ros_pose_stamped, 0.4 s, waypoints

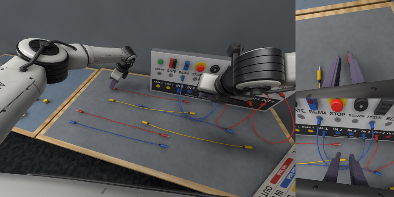R 463 -203 181, 53 -13 -83, -24 -97 0, 24. L 626 285 49, 7 54 -84, 99 -14 0, 21. Base. Head 6 49. Camera 147 8 508, 65 7 -76, 10 -99 0
right_pose: {position: {x: 0.4631, y: -0.2027, z: 0.1814}, orientation: {x: 0.951, y: -0.116, z: 0.286, w: 0.036}}
right_gripper: {position: 0.0236}
left_pose: {position: {x: 0.6255, y: 0.2848, z: 0.0495}, orientation: {x: -0.724, y: -0.629, z: -0.213, w: 0.187}}
left_gripper: {position: 0.0213}
base: {forward: 0.0000, left: 0.0000, turn_left: 0.000}
head: {pan: 0.101, tilt: 0.864}

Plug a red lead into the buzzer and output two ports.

right_pose: {position: {x: 0.4631, y: -0.2027, z: 0.1814}, orientation: {x: 0.951, y: -0.116, z: 0.285, w: 0.036}}
left_pose: {position: {x: 0.6386, y: 0.2855, z: 0.0205}, orientation: {x: -0.722, y: -0.632, z: -0.212, w: 0.188}}
